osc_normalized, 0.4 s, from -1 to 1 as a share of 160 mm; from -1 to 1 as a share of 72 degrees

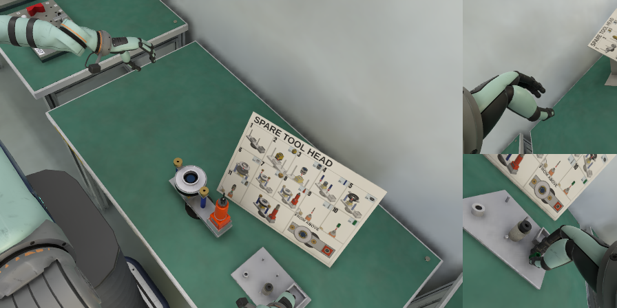R 397 -423 27, 0 0 -100, 100 0 0, 6, tips 12 28 105, 20 45 106, 5 48 105. L 478 287 321, 40 -20 -90, -88 19 -43, 34, tips 13 -16 105, 20 -62 106, 5 -62 105. Base. Camera 88 -429 1080, 42 36 -83, 75 -65 10

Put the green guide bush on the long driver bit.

[-0.003, 0.000, 0.021, 0.000, 0.000, 0.000, 1.00, 0.000, 0.000, 0.000, 0.000, 0.000, 0.000, 0.000, 0.000, 0.000, 0.000, 0.000, 0.000, 0.000, 0.000, 0.000, 0.17, 0.000, 0.000, 0.000, 0.000, 0.000, 0.000, 0.000, 0.000, 0.000, 0.000, 0.000, 0.000]
